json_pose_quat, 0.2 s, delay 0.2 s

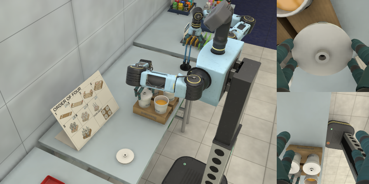R 319 -399 335, 0 0 -100, -98 -19 0, 104, tips 18 -60 131, 19 60 131, -19 60 131, -19 -60 131. L 442 25 151, 0 0 -100, 42 91 0, 86, tips 19 50 131, 19 -52 131, -19 -53 132, -19 51 131. Base. Camera -219 1170 1325, 39 -64 -66, -85 -53 0
{"right": {"position": [0.319, -0.399, 0.335], "rotation": [0.001, 0.770, -0.638, -0.001], "gripper": 0.104, "thumb": [0.018, -0.060, 0.131], "index": [0.019, 0.060, 0.131], "middle": [-0.019, 0.060, 0.131], "ring": [-0.019, -0.060, 0.131]}, "left": {"position": [0.442, 0.025, 0.151], "rotation": [0.002, -0.214, -0.977, 0.000], "gripper": 0.086, "thumb": [0.019, 0.050, 0.131], "index": [0.019, -0.052, 0.131], "middle": [-0.019, -0.053, 0.132], "ring": [-0.019, 0.051, 0.131]}, "base": [0.000, 0.000, 0.000]}

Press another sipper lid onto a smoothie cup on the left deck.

{"right": {"position": [0.317, -0.399, 0.336], "rotation": [0.001, 0.770, -0.638, 0.000], "index": [0.019, 0.061, 0.131], "middle": [-0.019, 0.061, 0.131]}, "left": {"position": [0.442, 0.026, 0.149], "gripper": 0.072, "thumb": [0.018, 0.026, 0.131], "index": [0.019, -0.013, 0.128], "middle": [-0.019, -0.016, 0.129], "ring": [-0.019, 0.014, 0.128]}}
